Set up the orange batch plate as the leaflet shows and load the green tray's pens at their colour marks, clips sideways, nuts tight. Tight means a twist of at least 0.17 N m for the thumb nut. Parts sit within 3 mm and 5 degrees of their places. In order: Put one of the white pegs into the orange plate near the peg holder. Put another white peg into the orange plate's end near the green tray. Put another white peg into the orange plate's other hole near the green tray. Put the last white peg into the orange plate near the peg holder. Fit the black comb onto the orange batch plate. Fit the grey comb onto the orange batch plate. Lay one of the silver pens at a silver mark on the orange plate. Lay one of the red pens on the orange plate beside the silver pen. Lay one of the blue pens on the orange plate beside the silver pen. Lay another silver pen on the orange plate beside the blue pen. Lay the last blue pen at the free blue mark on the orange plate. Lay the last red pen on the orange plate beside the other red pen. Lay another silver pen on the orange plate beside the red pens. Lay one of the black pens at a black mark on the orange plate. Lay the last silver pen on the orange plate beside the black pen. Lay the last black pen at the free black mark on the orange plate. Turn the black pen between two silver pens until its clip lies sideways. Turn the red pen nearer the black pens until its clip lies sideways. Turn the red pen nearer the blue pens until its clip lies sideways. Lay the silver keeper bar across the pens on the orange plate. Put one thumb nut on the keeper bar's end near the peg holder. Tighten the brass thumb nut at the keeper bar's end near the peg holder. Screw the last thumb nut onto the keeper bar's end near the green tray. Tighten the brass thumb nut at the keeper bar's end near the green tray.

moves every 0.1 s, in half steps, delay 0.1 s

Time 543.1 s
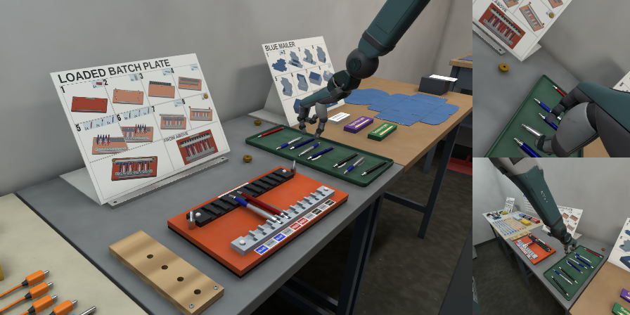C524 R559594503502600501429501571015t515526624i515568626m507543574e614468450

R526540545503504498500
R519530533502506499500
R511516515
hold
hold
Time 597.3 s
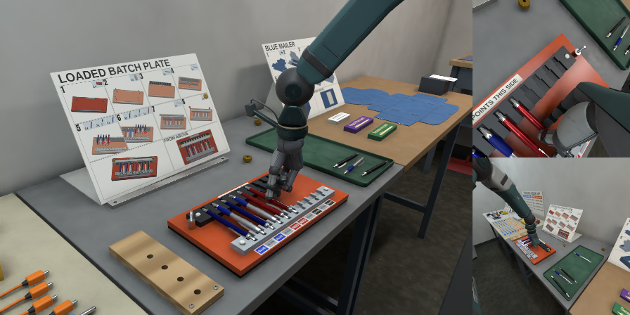C524 R524603428463581454555559559001t515535625i516557626m506544568e588477419

Rt500495500i499506500
Rt500494500i499509500m500500502
Rt500498500i499509500
Ri499509500m500500502
Ri499508500m500500502
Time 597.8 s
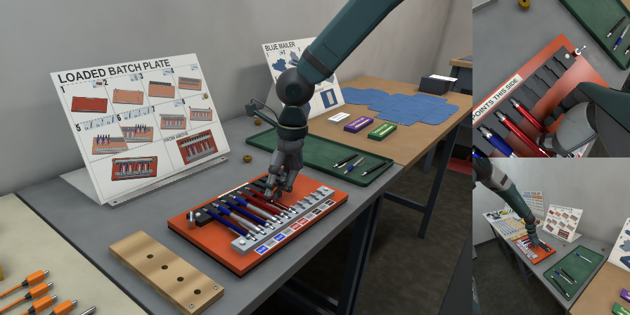C524 R524603428463581454555559559008t515530625i516561625m506544571e588477419

Rm500500502
Ri499507501m500500502
hold
Ri499506502
R501498502t500496500i498511502
R506476506i498512502
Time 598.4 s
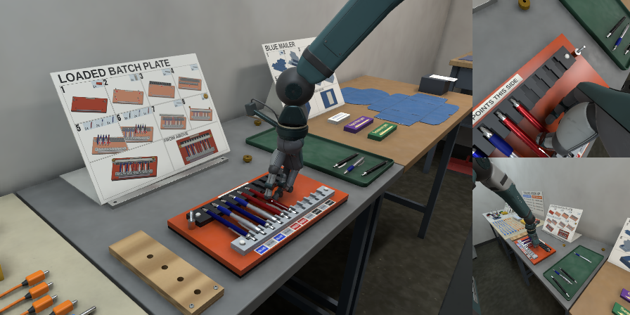C524 R524602428463581454555559559010t515529625i515564625m506544574e588477419

R512452514t500496500i499512502
R519438533501488506500i500503500
R527442551502470512500i501495500
R536466572507456517500i501494499
R545490583512446521500
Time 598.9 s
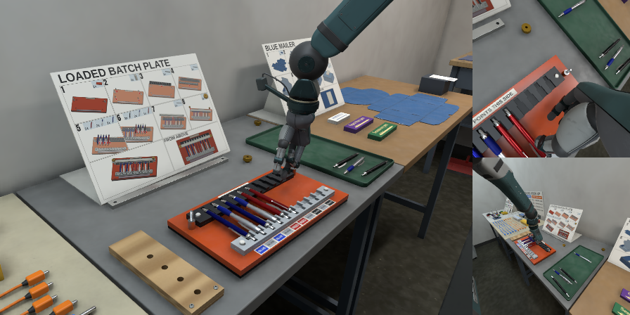C524 R531590439466579449537561570016t515526625i515570626m506544574e598466424

R551500581518442520500i500497500
R553498578522442518500i500499500
R556498574527442515500
R558498570529444511500
R558498566532444507500
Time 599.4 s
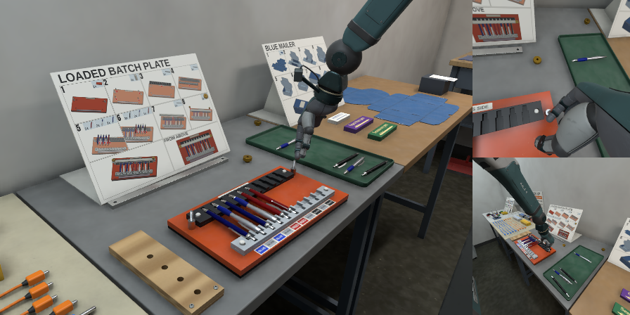C524 R545589460481586452485546588015t515526625i515568625m506544574e608461433

R558498561535446505500
R559498556536446503500
R561498550538448499500
R563498547539450496500
R564500544542452492500
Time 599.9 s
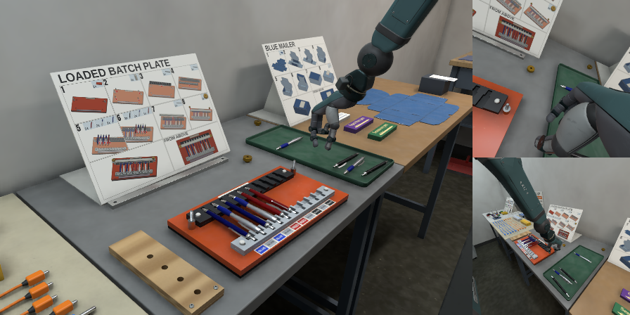C524 R562589475498598479441516579015t515526625i515568625m506544574e617457437

R565504541542454490500
R564510540541458488500
R558530541527478491500
R550550543513498495500
R538552538505506497500
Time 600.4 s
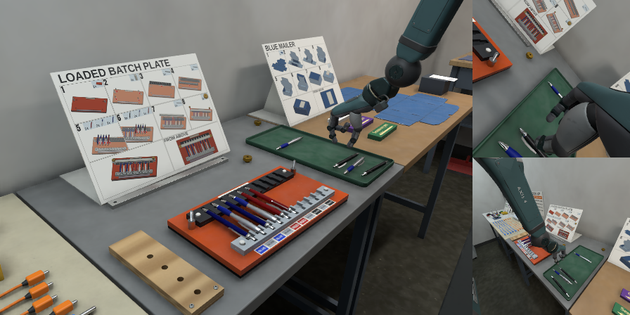C524 R578595487507599508423500563015t515526625i515568625m506544574e620460445

R527540528502508499500
R516520516
hold
R503500501
hold
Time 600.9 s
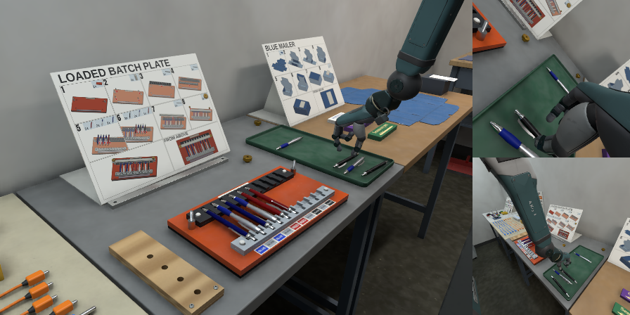C524 R581601491508599509425500566015t515526625i515568625m506544574e619464450

R500500500
hold
R506506494
R517514481
R526522474
R529526470
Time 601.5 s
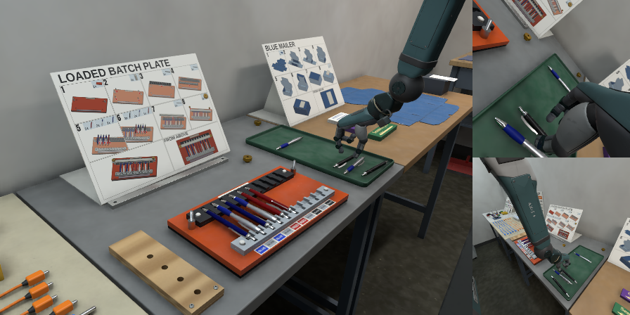C524 R584603489508599509425500566015t515526625i515568625m506544574e618465451

R521528476502498499500
R510528490
R505522497
hold
hold
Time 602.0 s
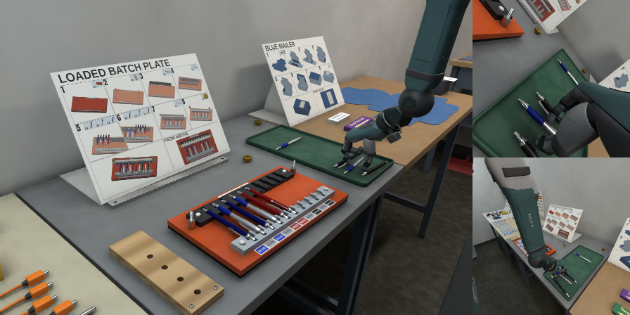C524 R588609485508599510424500565015t515526624i515568625m506544574e616469453

R500504500
hold
Ri499499500
hold
R500502500t501505500i500495500
Ri500495500
Rt500506500i500494500
Rt500507500i500494500
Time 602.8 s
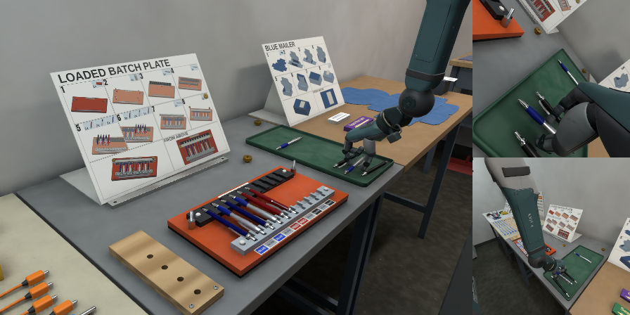C524 R588609485508599510424500565011t515527625i515564626m506544574e616469453

Ri501494500
Rt500508499i501493500
Rt500510499i501493500
Ri501493500
Rt501504499
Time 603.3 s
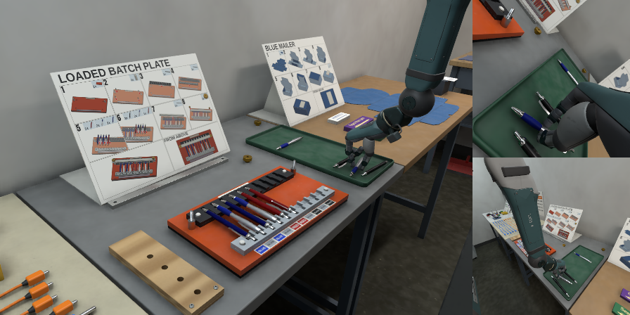C524 R588608485508599510424500565001t514533625i516556627m506544574e616469453

Rt501506498i501494498m500500499
Rt501509497i501492497m500500497
Ri501494497
Ri501495498m500500497
Ri501496498m500500497
R502500499
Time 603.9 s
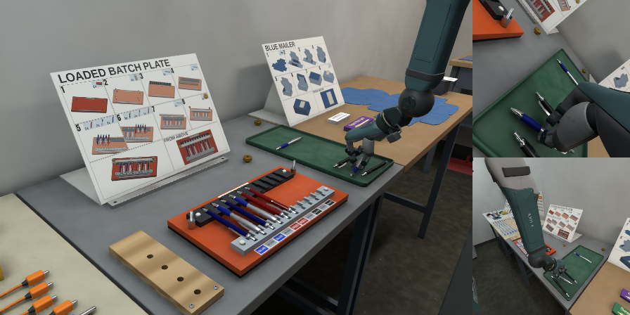C524 R587609485508599510424500565001t514532625i517553626m506544570e616469453

R502498499t502510497i501496498m500500497
R500494500
R500488500t501508498i500498499m500500497
R500482500i500498499m500500499
R500480500i500498499
